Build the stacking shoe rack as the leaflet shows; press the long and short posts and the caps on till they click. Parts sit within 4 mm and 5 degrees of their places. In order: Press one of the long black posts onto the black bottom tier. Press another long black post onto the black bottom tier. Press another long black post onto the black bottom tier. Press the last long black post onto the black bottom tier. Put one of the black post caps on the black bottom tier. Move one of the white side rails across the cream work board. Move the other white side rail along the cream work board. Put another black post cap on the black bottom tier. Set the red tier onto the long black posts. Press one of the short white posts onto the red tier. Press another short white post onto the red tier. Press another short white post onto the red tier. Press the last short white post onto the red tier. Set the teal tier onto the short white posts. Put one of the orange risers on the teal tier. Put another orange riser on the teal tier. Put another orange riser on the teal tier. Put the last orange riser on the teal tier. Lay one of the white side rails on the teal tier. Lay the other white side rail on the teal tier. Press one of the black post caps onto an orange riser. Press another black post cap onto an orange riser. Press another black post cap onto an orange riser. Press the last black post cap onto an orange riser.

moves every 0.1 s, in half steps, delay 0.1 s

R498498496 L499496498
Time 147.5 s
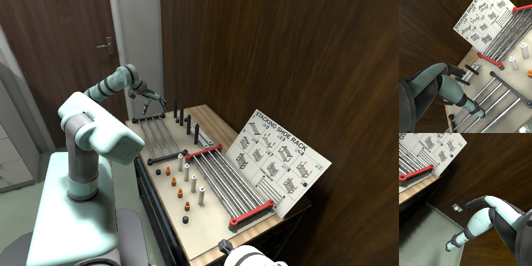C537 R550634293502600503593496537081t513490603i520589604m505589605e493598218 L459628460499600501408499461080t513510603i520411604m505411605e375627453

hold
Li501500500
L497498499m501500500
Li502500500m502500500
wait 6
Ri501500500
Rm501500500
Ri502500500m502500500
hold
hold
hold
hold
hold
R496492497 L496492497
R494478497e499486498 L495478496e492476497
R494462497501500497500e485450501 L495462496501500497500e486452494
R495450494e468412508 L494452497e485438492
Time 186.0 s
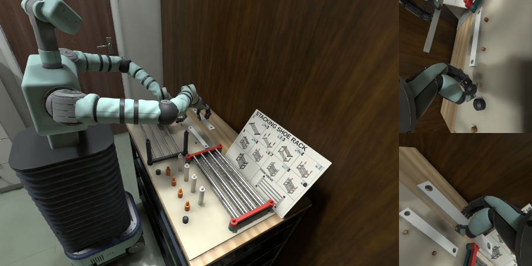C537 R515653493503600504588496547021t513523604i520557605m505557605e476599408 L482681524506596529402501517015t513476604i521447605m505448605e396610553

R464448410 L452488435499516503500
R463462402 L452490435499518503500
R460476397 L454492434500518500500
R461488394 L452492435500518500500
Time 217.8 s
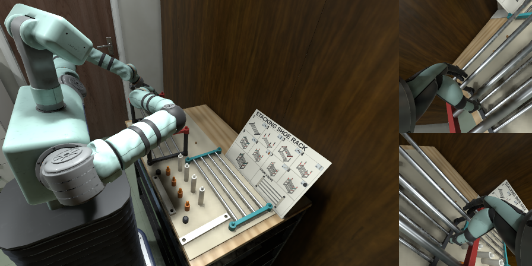C537 R467647461503600503590496542064t513501605i520578605m505578605e485590387 L440647520499600500410499456063t512499604i520422605m506423605e352572494

R513474477500496500500 L532478445500506500500
R526480459500494500500 L545484422500508500500
R536486443500492500500 L552488405500508500500
R543492430498492501500 L555492402502508499500
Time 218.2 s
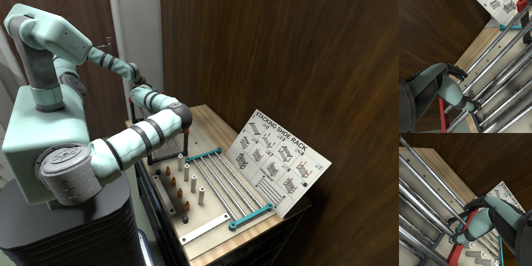C537 R473643453503600504588496547064t513501605i520578605m505578605e493587380 L449644505499600500408499461063t512499604i520422605m506423605e356575497

R546498424498492501500e559506431 L554494404502510499500e551538525
R548502423500490500500 L555494406500510500500
R551506424500490500500 L557494405500510500500
R548510423498492501500 L555496406499510498500
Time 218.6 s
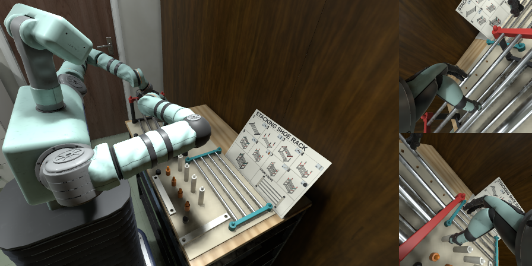C537 R483643437502600505585496553064t513501605i520578605m505578605e506588363 L462644485499600501405499468063t512499604i520422605m506423605e370585503

R543512423498492501500 L552494405499510498500
R542516424498492501500 L551492403500512500500
R541520427498492501500 L551492403500512500500
R542522429499494498500 L549496400500512500500
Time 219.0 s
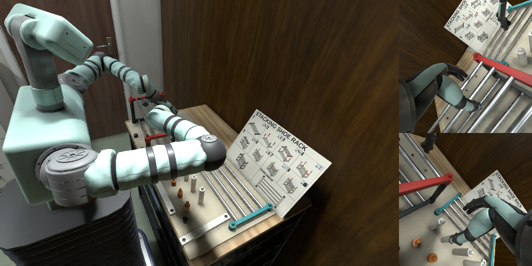C537 R493647421501600504581497558064t513501605i520578605m505578605e514591344 L474643464499600501403499476063t512499604i520422605m506423605e391594504

R542524429499494498500 L548502398500514500500
R542524429500492500500 L548510398500514500500
R541524427500492500500 L547516401499514498500e601528461
R541524427500492500500 L547522403499514498500
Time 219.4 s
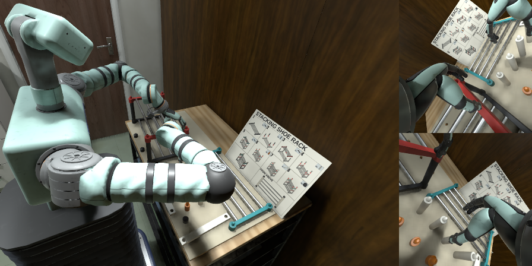C537 R503653406502600505578496563064t513501605i520578605m505578605e516596324 L485645442499600501401499486063t512499604i520422605m506423605e414601498

R539522428498492501500 L546528406499514498500
R538520430498494501500 L546534411501512497500
R536516439500494500500 L544540416499512498500
R530512449 L536542431500512500500
